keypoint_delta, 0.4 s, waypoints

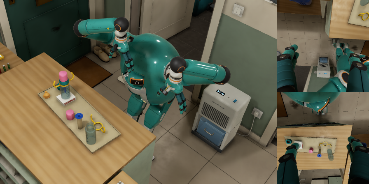R -23 1133 1341, 0 100 0, 74 0 -67, 126, tips 0 -75 146, 12 74 147, -12 74 147. L 228 1153 1090, 0 100 0, -74 0 67, 126, tips 0 75 145, 12 -74 147, -12 -74 147. Base. Camera 1500, 4 71 70, 100 -6 0

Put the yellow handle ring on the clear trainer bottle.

R500500500 L500500500 B497563548
